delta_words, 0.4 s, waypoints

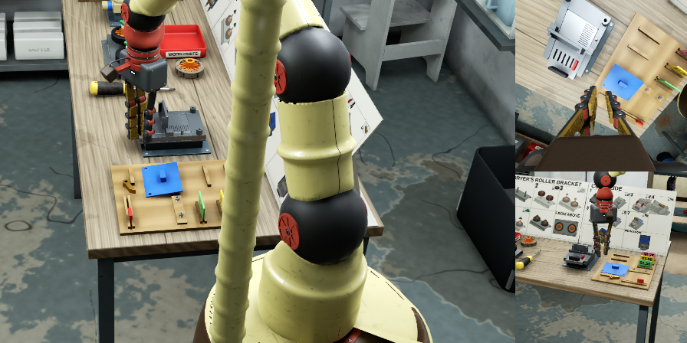R -140 1008 1463, 0 100 1, 71 0 -70, 18. Base. Camera 1113, 6 60 80, 100 -10 0

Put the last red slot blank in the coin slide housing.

R left 2 down 4 near 78 ccw 28 B500500500
